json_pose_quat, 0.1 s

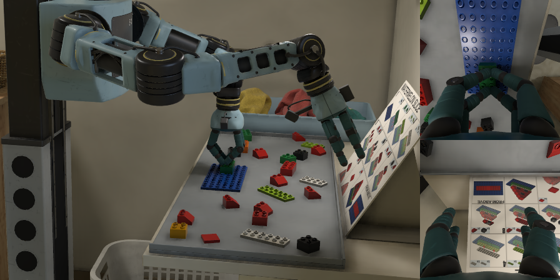R 662 -248 176, 48 0 -88, 0 100 0, 112, tips 19 -66 131, 19 66 131, -19 66 131, -19 -66 131. L 375 44 47, 0 0 -100, -100 0 0, 0, tips 19 8 128, 19 -4 127, -19 -5 127, -19 7 128. Base. Camera 552 -1675 559, -12 96 -26, 99 13 3
{"right": {"position": [0.662, -0.248, 0.176], "rotation": [0.250, -0.001, 0.968, -0.002], "gripper": 0.112, "thumb": [0.019, -0.066, 0.131], "index": [0.019, 0.066, 0.131], "middle": [-0.019, 0.066, 0.131], "ring": [-0.019, -0.066, 0.131]}, "left": {"position": [0.375, 0.044, 0.047], "rotation": [0.001, 0.708, -0.706, 0.000], "gripper": 0.000, "thumb": [0.019, 0.008, 0.128], "index": [0.019, -0.004, 0.127], "middle": [-0.019, -0.005, 0.127], "ring": [-0.019, 0.007, 0.128]}, "base": [0.000, 0.000, 0.000]}

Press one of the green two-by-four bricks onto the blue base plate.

{"right": {"position": [0.663, -0.248, 0.176], "rotation": [0.249, -0.001, 0.968, -0.002]}, "left": {"position": [0.378, 0.045, 0.042], "rotation": [0.000, 0.708, -0.706, 0.000], "gripper": 0.003, "thumb": [0.019, 0.011, 0.131], "index": [0.019, -0.010, 0.130], "middle": [-0.019, -0.010, 0.130], "ring": [-0.019, 0.010, 0.130]}}
